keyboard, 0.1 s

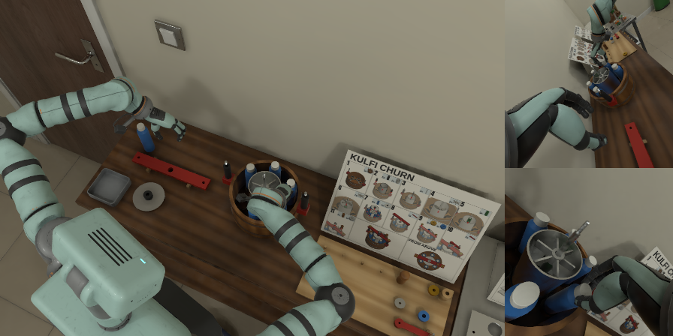R 39 1193 574, -1 100 0, 58 0 82, 18, tips 12 24 105, 17 54 105, 3 54 105. L -275 1058 724, 1 100 -1, -100 1 4, 40, tips 13 -13 105, 18 -65 105, 4 -65 105. Base. Camera 1352, -3 86 50, 100 4 0

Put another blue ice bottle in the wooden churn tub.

R> f2 x15
